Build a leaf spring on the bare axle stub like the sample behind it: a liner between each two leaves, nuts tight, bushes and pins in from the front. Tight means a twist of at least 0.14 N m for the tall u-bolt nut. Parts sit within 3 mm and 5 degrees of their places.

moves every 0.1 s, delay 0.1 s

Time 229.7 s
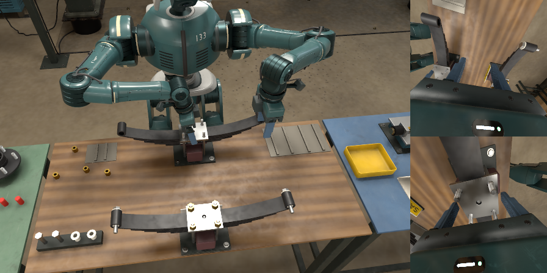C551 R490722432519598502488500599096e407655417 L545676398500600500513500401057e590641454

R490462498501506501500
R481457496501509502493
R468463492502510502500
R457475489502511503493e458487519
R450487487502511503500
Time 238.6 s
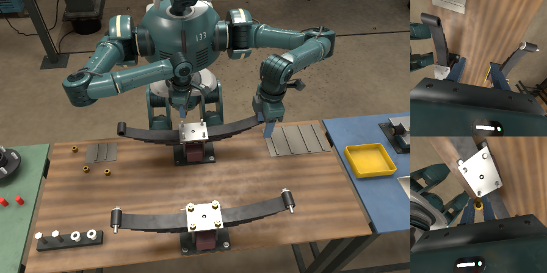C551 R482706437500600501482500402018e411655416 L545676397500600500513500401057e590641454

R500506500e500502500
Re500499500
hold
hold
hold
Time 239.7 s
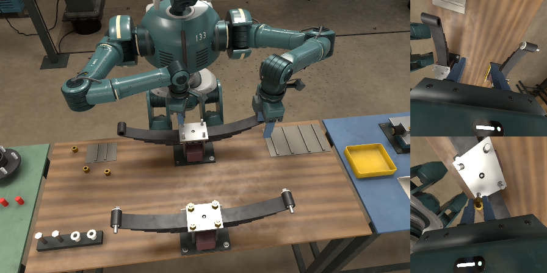C551 R480713438500600501483501401018e408659416 L545676398500600500513500401057e590641454

R500505500
hold
hold
hold
R500505500
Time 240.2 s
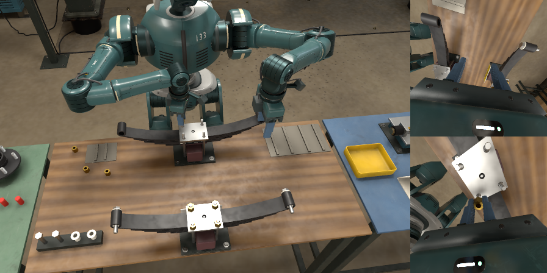C551 R480714438500600501483501401018e408660416 L545676398500600500513500401057e590641454

R500510500
R500512500
R500510500
R500506500499499500500
hold
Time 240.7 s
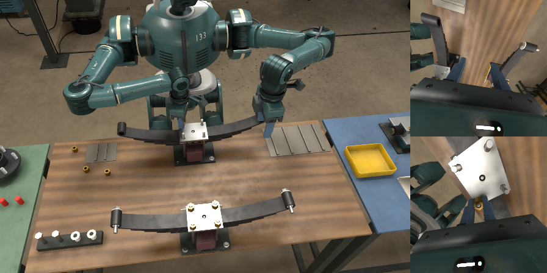C551 R480719438500600500483500401018e408663416 L545676398500600500513500401057e590641454

R499501500
hold
R499501500500504500500
R499501500500524500500
R499501500500545500500
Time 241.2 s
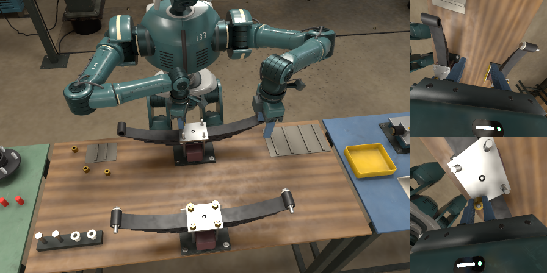C551 R480719438500600500478500402018e408663416 L545676398500600500513500401057e590641454

R499501500500556500500
R499501500500559500500
R499501500500559500500e499498500
R499501500500559500500
R499501500500559500500
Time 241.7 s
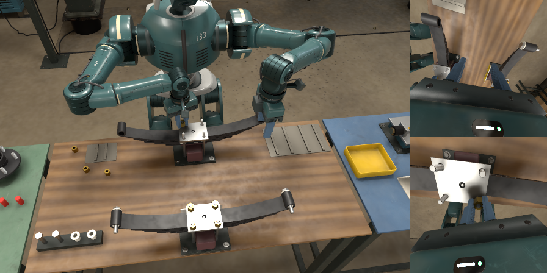C551 R480719438500600500406500466018e408663416 L545675398500600500513500401057e590641454

R499501500500559500500e499499500
R499501500500559500500
R499501500500559500500
R499501500500559500500e500497501
R499501500500559500500
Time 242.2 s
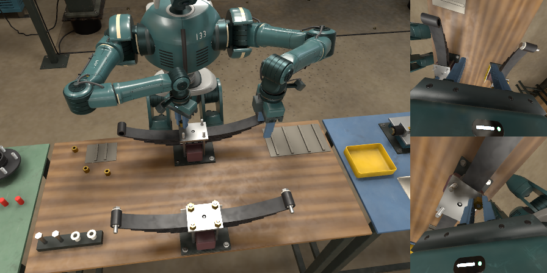C551 R480719438500600500424500565018e408662416 L545676398500600500513500401057e591640454

R499501500500559500500
R499501500500559500500
R499501500500559500500
R499501500500559500500
R499501500500559500500
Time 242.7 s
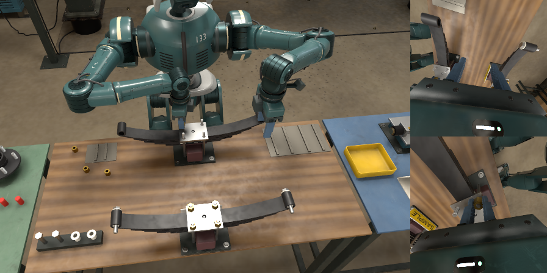C551 R480719438500600500520500598018e408661416 L545675398500600500513500401057e590642454

R499501500500559500500
R499501500500559500500
R499501500500559500500
R499501500500559500500
R499501500500559500500
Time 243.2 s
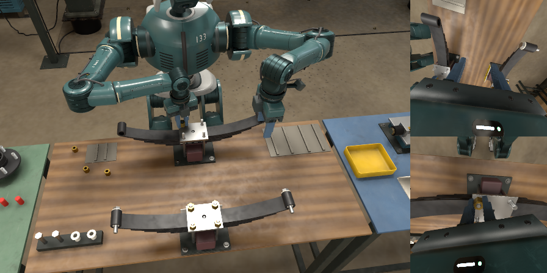C551 R480719438500600500595500530018e408660416 L545676398500600500513500401057e590642454

R499501500500559500500
R499501500500559500500e500496500
R499501500500559500500
R499501500500555500500
R499501500500536500500
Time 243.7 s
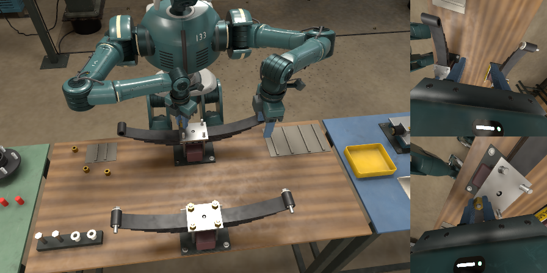C551 R480719438500600500573500432018e408659416 L545676398500600500513500401057e590641454

R499501500500515500514
R499501500500503500512
hold
hold
R500500500500496500500
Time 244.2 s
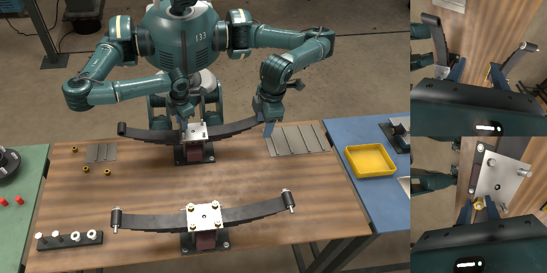C551 R479719438500600500557500418030e408659416 L545676398500600500513500401057e590641454

R500499500500476500500
R500497500500453500500
R500498500500442500500e500498500
R500499500500440500500
R500500500500440500500
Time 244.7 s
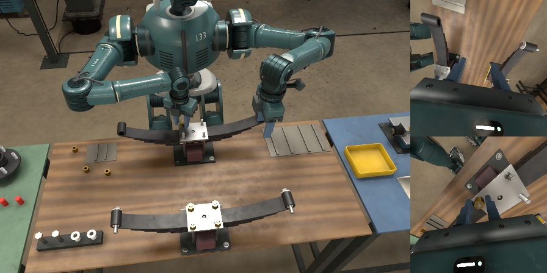C551 R479719438500600500595500470030e408659416 L545675398500600500513500401057e590641454

R501500500500440500500
R501500499500440500500
R500500500500440500500
R500500500500440500500
R500500500500440500500e499499500
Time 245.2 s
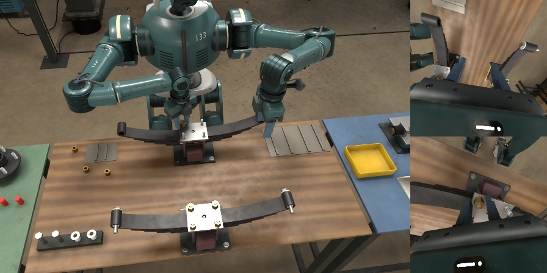C551 R480719438500600500571500571030e408660416 L545676398500600500513500401057e590641454

R500500500500440500500
R500500500500440500500
R500500500500440500500
R500500500500440500500
R500500500501439500500
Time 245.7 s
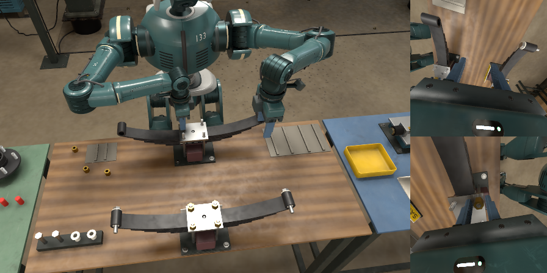C551 R480719438500600499470500595030e408661416 L545675398500600500513500401057e590641454

R500500500501439500500e499500500
R500500500500440500500
R500500500500440499500
R500500500500440500500
R500500500500440500500
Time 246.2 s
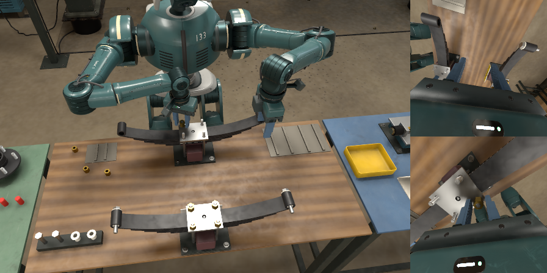C551 R480719438500600500401500517030e408662416 L545676398500600500513500401057e590641454

R500500500500440500500
R500500500500440500500e500500500
R500500500500440500500
R500500500500444500470
R500500500500464500500
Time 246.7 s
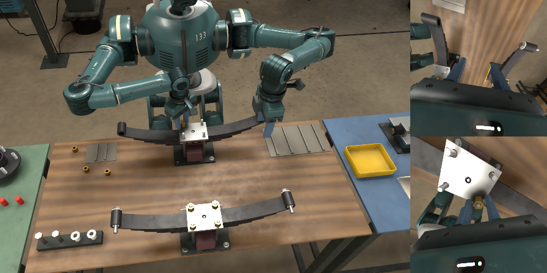C551 R480719438500600500439500421029e408663416 L545675398500600500513500401057e590641454

R500500500500486500500
hold
hold
hold
R500500500500524500500
R500500500500548500500
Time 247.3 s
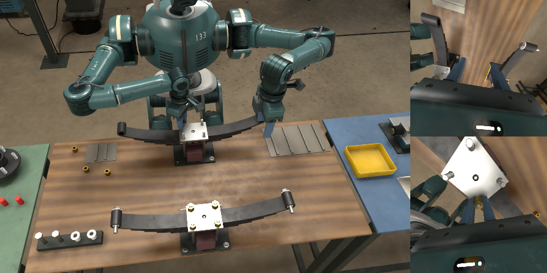C551 R480719438500600500455500411018e408664416 L545676398500600500513500401057e590641454

R500500499500559500500e499497500
R499500499500560500500
R499500499500561500500
R499500499500561501500e500497500
R499500499500560500500
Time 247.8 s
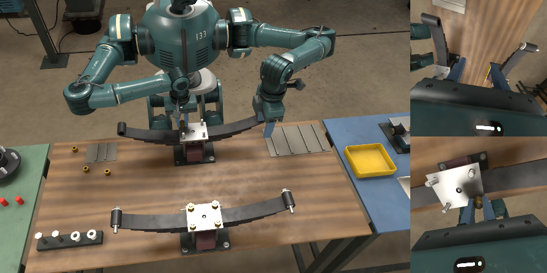C551 R480719438501600500400501497018e408663416 L545676398500600500513500401057e591640454

R499500499500560500500
R499500499500560501500
R499500499500561500500
R499500499500561500500
R499500499500560500500e499496500
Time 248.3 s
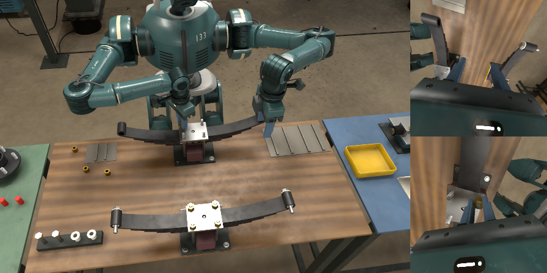C551 R480719438500600500451500587018e408662416 L545675398500600500513500401057e590641454

R499500500500560500500
R499500500500560500500
R499500500500560500500
R499500500500560500500e498496500
R499500500500560500500
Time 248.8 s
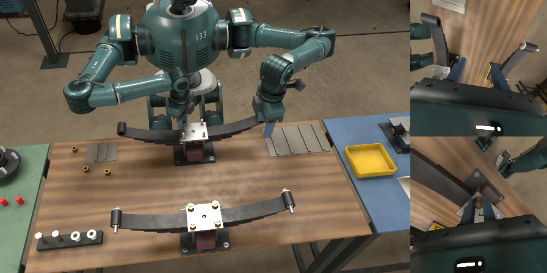C551 R480719438500600499555500584018e408661416 L545676398500600500513500401057e591641454

R499500500500560500500
R499500500500561500500
R499500500500561500500
R499500500500560500500e498496500
R499500500500560500500
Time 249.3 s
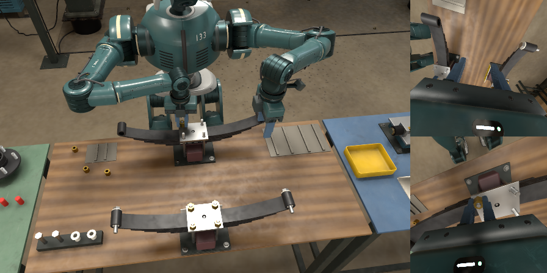C551 R480719438500600500599500490018e409660416 L545676398500600500513500401057e590641454

R499500500500560500500
R499500500500556500500
R499500500500536500500
R500500500500514500514
R500500500500503500512
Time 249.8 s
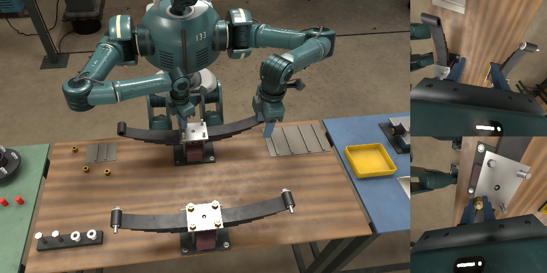C551 R480719438500600500557500418018e408659416 L545676398500600500513500401057e590641454

hold
R500500500
R500500500500495500500
R500499500500475500500
R500499500500454500500
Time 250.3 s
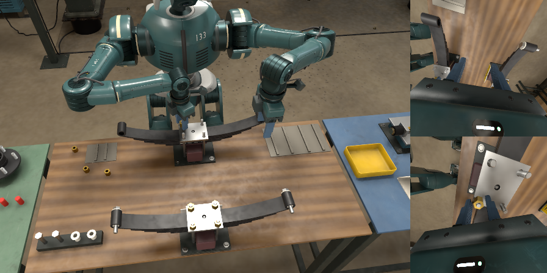C551 R479719438500600500561500421030e408659416 L545676398500600500513500401057e590641454

R500499500500443500500e499500500
R500500500500440500500
R500500500500439500500
R500500500500440500500
R500500500500440500500e500500500
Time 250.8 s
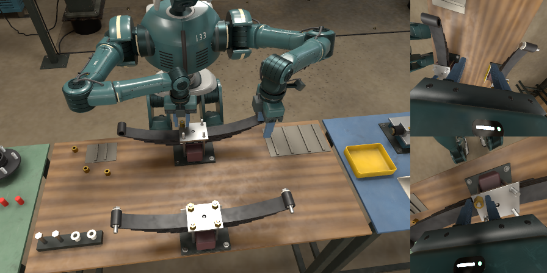C551 R480719438500600500599500513030e408660416 L545675398500600500513500401057e590641454

R500500500500440500500
R500500500500440500500
R500501500500440500500
R500500500500440500500
R500500500500440500500
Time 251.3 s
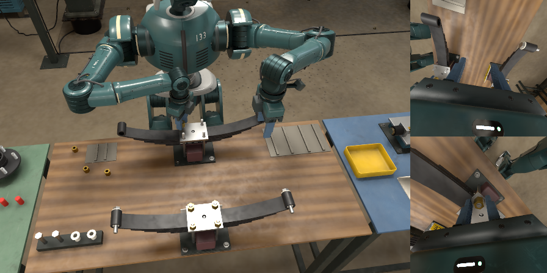C551 R480719438500600500535500594030e408661416 L545676398500600500513500401057e590641454

R500500500500440500500
R500500500500440500500e499500500
R500500500500439500500
R500500500500439500500
R500500500500440500500
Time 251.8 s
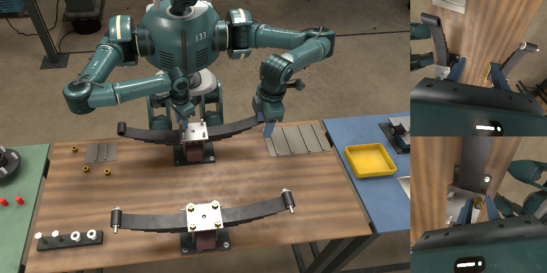C551 R480719438500600500432501574030e408662416 L545676398500600500513500401057e590641454

R500500500500440500500
R500500500500440500500e499500500
R500500500500440500500
R500500500500440501500
R500500500500440501500
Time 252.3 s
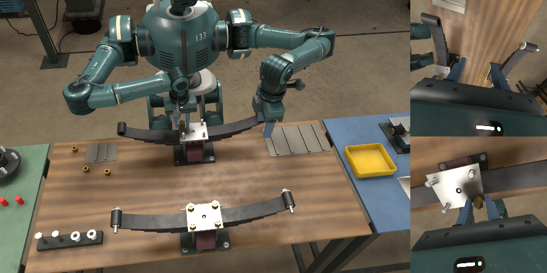C551 R480719438501600500403501474030e408663416 L545676398500600500513500401057e590641454

R500500500500440500500
R500500500500444500470
R500500500500464500500e500498500
R500500500500486500500
hold
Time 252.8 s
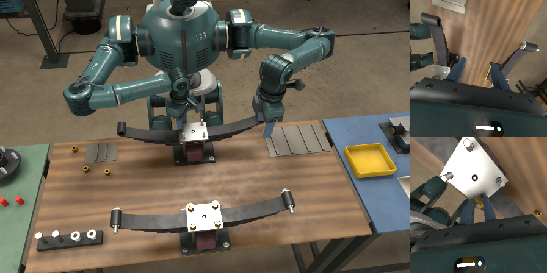C551 R480719438500600500457500410019e408664416 L545676398500600500513500401057e590641454

hold
hold
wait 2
R500500500500524500500
R500500500500548500500
R500500499500559500500
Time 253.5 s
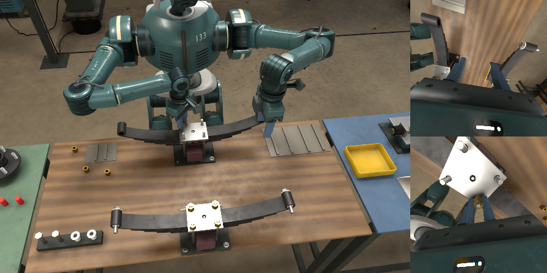C551 R480719438500600500438500422018e408663416 L545675398500600500513500401057e590641454

R500500499500560500500
R499500499500561500500
R499500499500561500500e501496501 L500500500
R499500499500560500500
R499500499500560500500
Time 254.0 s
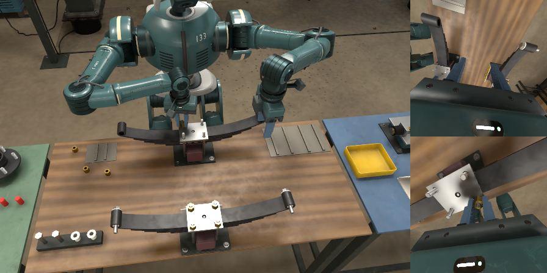C551 R480719438500600500402500519018e408663416 L545676398500600500513500401057e590641454

R499500499500560500500
R499500499500560500500
R499500499500560500500
R499500499500561500500
R499500499500561500500
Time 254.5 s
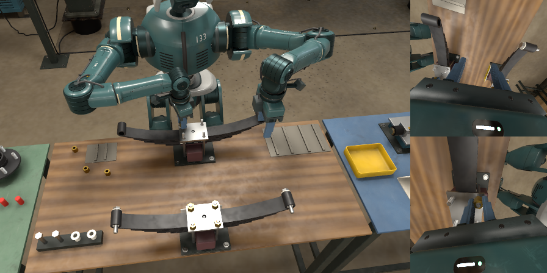C551 R480719438500600500471500596018e408662416 L545675398500600500513500401057e590642454

R499500499500560500500
R499500499500560500500
R498500500500560500500e498496500
R499500500500560500500
R499500500500560500500
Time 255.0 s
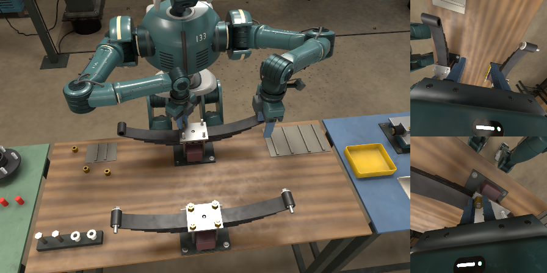C551 R480719438500600500571500570018e408661416 L545675398500600500513500401057e590641454

R499500500500560500500
R499500500500560500500e498497500
R499500500500560500500
R499500500500561500500
R499500500500561500500
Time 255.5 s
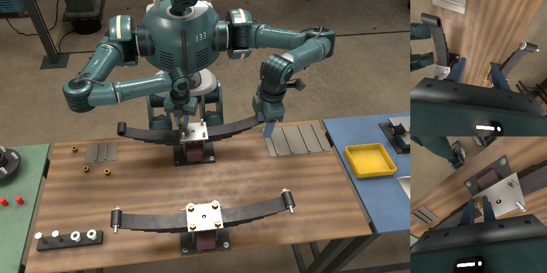C551 R480719438500600500595500469018e409660416 L545676398500600500513500401057e590641454

R499500500500556500500
R499500500500536500500e498496500
R499500500500514500514
R499500500500502500512
hold
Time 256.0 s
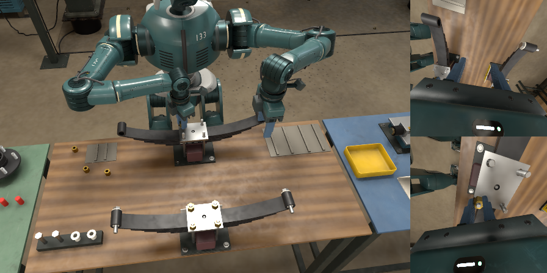C551 R480719438500600500556500417018e408659416 L545675398500600500513500401057e590641454

hold
hold
hold
R501499500500496500500
R501499500500476500500
